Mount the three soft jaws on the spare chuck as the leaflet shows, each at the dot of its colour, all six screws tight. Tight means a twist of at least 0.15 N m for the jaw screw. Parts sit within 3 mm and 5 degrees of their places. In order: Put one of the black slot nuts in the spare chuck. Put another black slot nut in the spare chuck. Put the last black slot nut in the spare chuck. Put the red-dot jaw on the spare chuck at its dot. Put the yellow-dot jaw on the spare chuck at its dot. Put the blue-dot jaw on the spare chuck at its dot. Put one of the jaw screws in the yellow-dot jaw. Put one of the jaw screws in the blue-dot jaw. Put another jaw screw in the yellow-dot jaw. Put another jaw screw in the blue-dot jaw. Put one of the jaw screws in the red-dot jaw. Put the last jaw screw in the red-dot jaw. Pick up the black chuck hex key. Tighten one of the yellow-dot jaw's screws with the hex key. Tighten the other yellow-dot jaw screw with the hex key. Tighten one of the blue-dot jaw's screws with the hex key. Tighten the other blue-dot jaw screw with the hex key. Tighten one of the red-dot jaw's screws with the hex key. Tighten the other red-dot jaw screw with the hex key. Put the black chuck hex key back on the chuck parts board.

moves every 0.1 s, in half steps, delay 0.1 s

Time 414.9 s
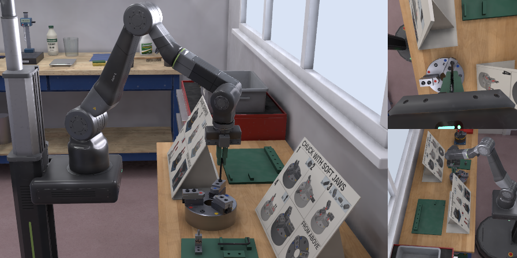C519 R531661612499599515600500508006e466548641

R497500506486504500500
R493500509482516500500
R493498511484496498500
R497498510485468496500
R497498510488498500500
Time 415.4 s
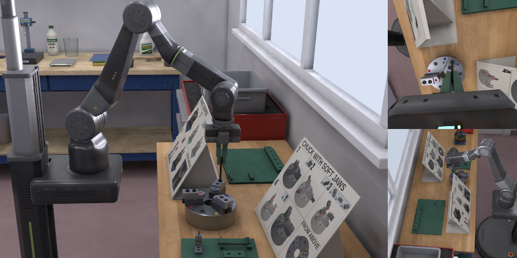C519 R531661614500600501599500512006e464546646

R495500509490544501500
R495500509492530501500
R497500506494488501500
R497500506496478501500
R497500504
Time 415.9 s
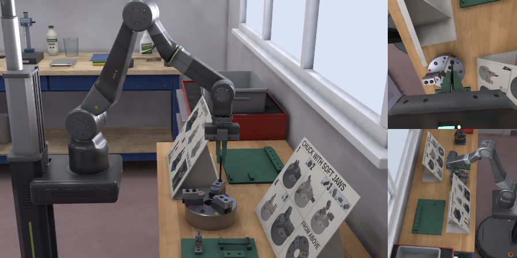C519 R530661615500600492600500506006e464545649

hold
hold
R496500502502500500540
R496500502502500500540
R496500502502500502540
R496500502502500502540
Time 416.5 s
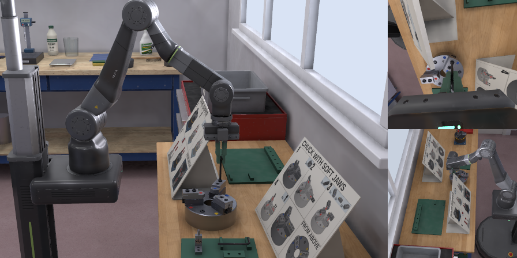C519 R530662615501600491600500507006e464545649

R498500502500500500540
R498498500500500500537
hold
hold
hold
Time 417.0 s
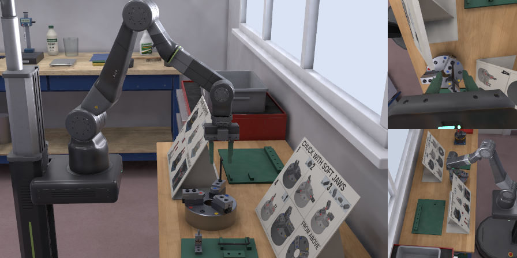C519 R530662616500600492600501507069e464545649

hold
R493496493504500499500
R481488476512500500500
R467486466514500500500
R462492471
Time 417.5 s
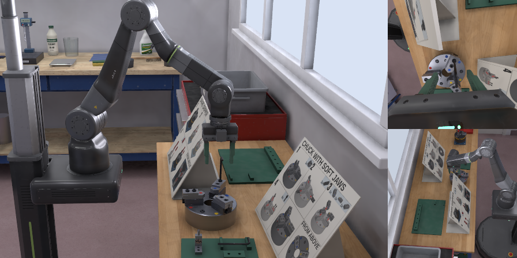C519 R528660612500600498600500507070e463545647

R456498484502498500500
R449498497
R447498511500496500500
R454500530
R471500544500496500500
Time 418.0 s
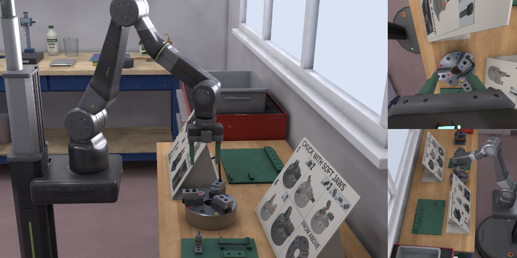C519 R515660612500600500600500510070e453540646

R495500551500494500500
R518500548
R539500537500496500500
R548500516500496500500
R551500491500494500500
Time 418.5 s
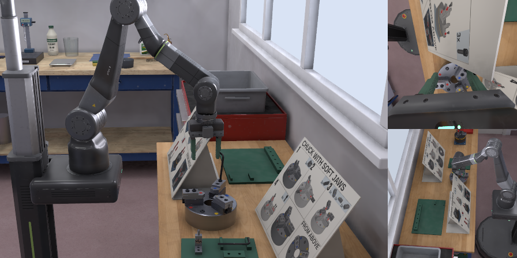C519 R519660622500600500599500514070e454540650

R543500470
R526500452500496500500
R503498447500496500500
R479498450500496498500
R459500463500494500500
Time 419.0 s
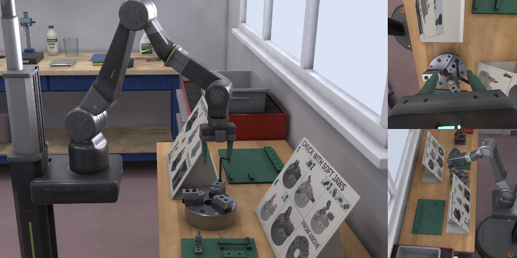C519 R526661612500600500598500518070e462544646

R447500483500494500500
R448498505
R453498528500496500500
R471500544500496500500
R493500553500496500500
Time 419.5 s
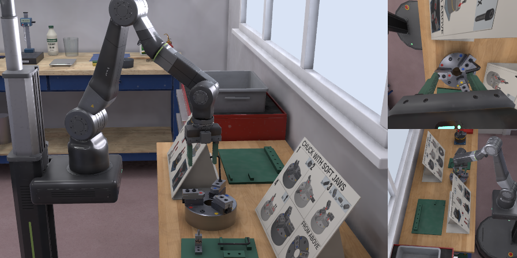C519 R514661612500600500598500522070e454541645

R514500549500496500500
R535500538500496500500
R549500518500494500500
R552500495500494500500
R543500472500496500500
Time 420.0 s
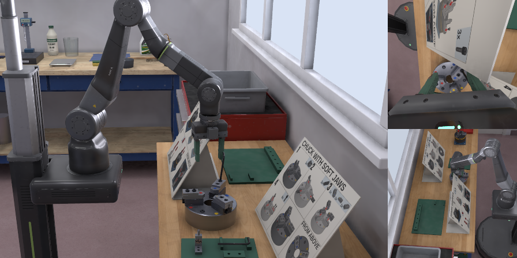C519 R523661620500600500596500527070e459543649

R528500454500496500500
R507500449500496500500
R483498450500496498500
R463498460500496498500
R449498478500494498500
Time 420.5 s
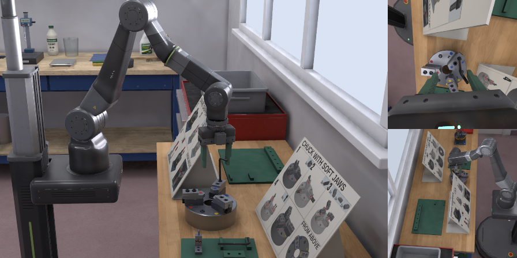C519 R525661608500600500595500530070e462545644

R446500503
R451500527500496500500
R469500542500496502500
R491500552500496502500
R513500551500494500500
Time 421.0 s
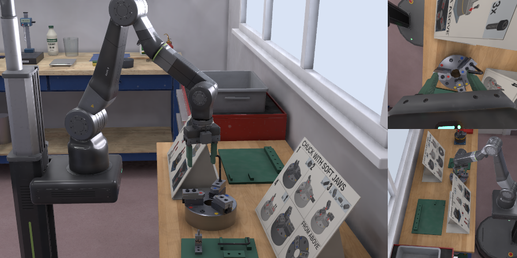C519 R514662614500600500594500534070e454541647

R533498540
R547500520500496500500
R552500497500496500500
R545500476500494500500
R531500458
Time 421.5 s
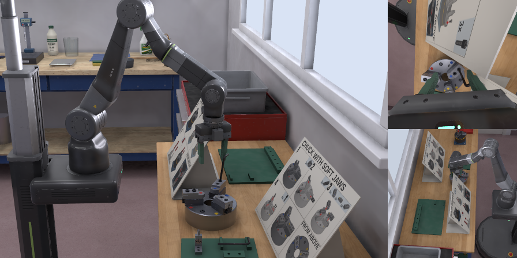C519 R525662618500600500593500538070e460543648

R509500448500496500500
R485498447500496498500
R464498458500496498500
R451498478500494500500
R448500501
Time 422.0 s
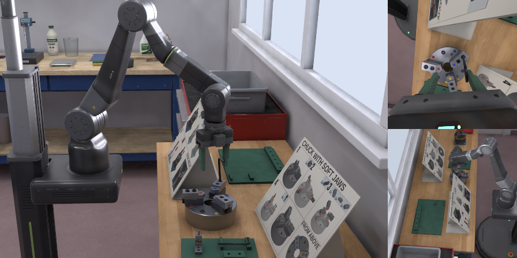C519 R521662606500600500591500542070e460544642

R450500523498496500500
R465500541498496500500
R487498552500496500500
R511500551500496500500
R531500540500494500500
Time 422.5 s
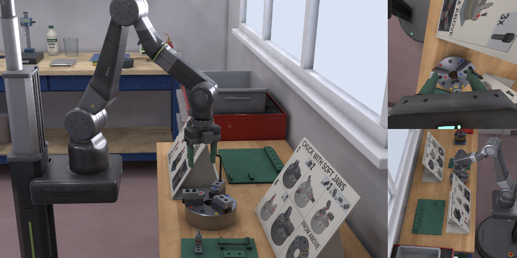C519 R515662614500600500589500545070e455541646

R545500522
R551500501502496500500
R546500482502496500500
R534500465
R517498459
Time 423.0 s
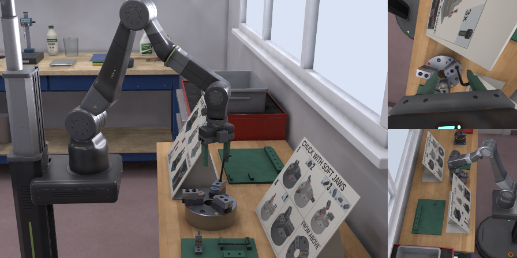C519 R528663614500600500587500549070e463545646

R501498462
R492498469
R489500481
R491500489
R493498495
